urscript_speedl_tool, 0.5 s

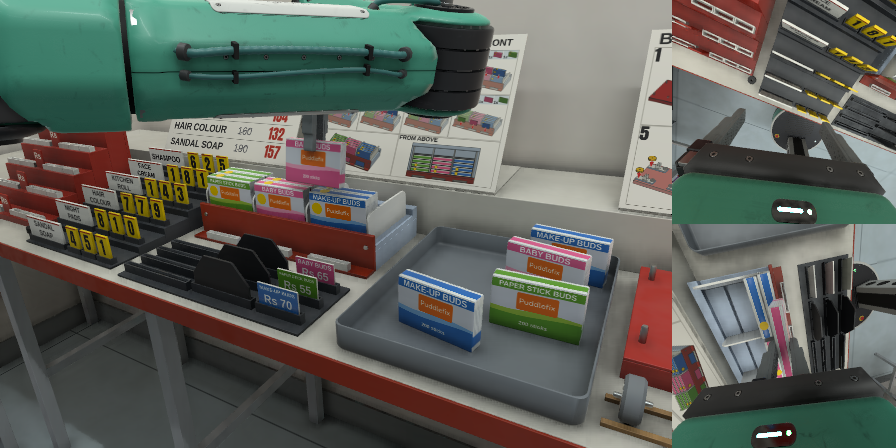R -46 194 852, -9 99 -12, -54 -15 -83, 18. L -584 125 995, 0 100 0, 95 0 -33, 110. Base. Camera 1226, -2 38 93, 100 5 0

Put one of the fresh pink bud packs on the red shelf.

speedl(in_tool([-0.141, -0.118, -0.017, -0.08, 0.00, -0.04]), a=5) # right
rq_move(222) # right
speedl(in_tool([0.000, -0.002, 0.000, 0.00, 0.00, 0.00]), a=5) # left
rq_move(0) # left
set_base([0.000, 0.000, 0.000])
